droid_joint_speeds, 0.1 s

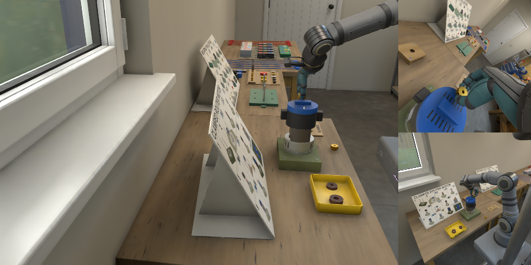R joints 5 9 16 102 -39 79 110, 447 -36 205, 0 1 -100, 5 -100 -1, 17, tips 13 25 104, 18 55 105, 3 54 106. Torso joints 573. Base. Camera 573 1120 575, 16 -90 -40, -99 -17 -1

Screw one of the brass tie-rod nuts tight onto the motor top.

[-0.09, 0.82, -0.30, -1.10, 0.64, 1.15, 1.49, 0.98, 0.000, 0.000, 0.000, 0.000, 0.000, 0.000, 0.000, 0.000, 0.000, 0.000, 0.000, 0.000, 0.00]
